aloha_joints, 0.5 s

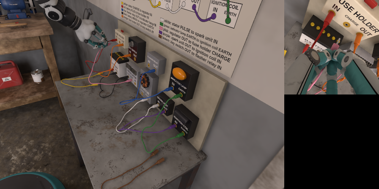R joints -9 30 116 56 -21 70, 705 27 224, 72 -19 -66, -44 -87 -23, 5, tips 0 -9 148, 7 -1 148, 5 10 148, -6 10 146, -11 -5 146. Torso joints 750. Base. Camera 216 -711 553, 59 55 -59, 71 -70 5
[-0.157, 0.515, 2.031, 0.984, -0.368, 1.216, 0.03, 0.000, -0.009, 0.148, 0.007, -0.001, 0.148, 0.005, 0.010, 0.148, -0.006, 0.010, 0.146, -0.011, -0.005, 0.146, 0.750, 0.000, 0.000, 0.000]

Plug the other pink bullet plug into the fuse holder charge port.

[-0.145, 0.543, 1.978, 1.016, -0.349, 1.169, 0.00, 0.000, 0.002, 0.142, -0.008, 0.003, 0.139, -0.004, -0.005, 0.138, 0.000, 0.000, 0.140, 0.000, 0.000, 0.140, 0.750, 0.000, 0.000, 0.000]
